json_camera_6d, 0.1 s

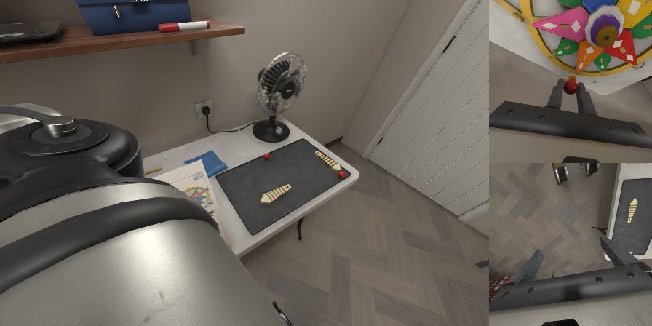R 338 50 133, 0 70 72, -66 -54 52, 110. L -575 23 641, -33 44 84, -63 56 -54, 25. Base. Head 49 46. Camera 1331, 0 -70 -72
{"right": {"position": [0.338, 0.050, 0.133], "rotation": [-0.751, 0.474, -0.460, -0.660, -0.539, 0.523], "gripper": 0.110}, "left": {"position": [-0.575, 0.023, 0.641], "rotation": [0.707, 0.702, -0.090, -0.627, 0.563, -0.538], "gripper": 0.025}, "base": [0.000, 0.000, 0.000], "head": [0.849, 0.801]}

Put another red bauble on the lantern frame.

{"right": {"position": [0.338, 0.050, 0.132], "rotation": [-0.751, 0.474, -0.460, -0.660, -0.539, 0.523], "gripper": 0.110}, "left": {"position": [-0.613, 0.042, 0.630], "rotation": [0.726, 0.684, -0.072, -0.599, 0.578, -0.553], "gripper": 0.000}, "base": [0.000, 0.000, 0.000], "head": [0.848, 0.800]}
